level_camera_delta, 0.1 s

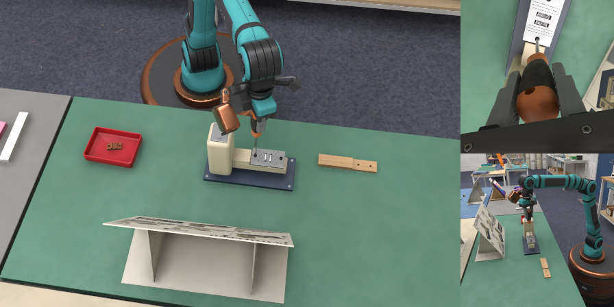R 51 1055 796, -1 100 0, 34 0 -94, 33. Camera 1295, -2 83 55, 100 2 0

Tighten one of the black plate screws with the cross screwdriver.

R500499498500547500469
